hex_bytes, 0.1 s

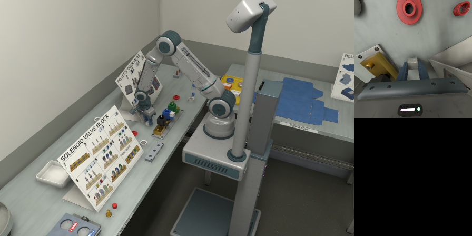R -151 1120 1452, 12 99 13, -74 0 67, 25. Base. Camera 1148, 1 60 80, 100 -1 0

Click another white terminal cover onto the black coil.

7D17EE7498097FF839E0E800800800
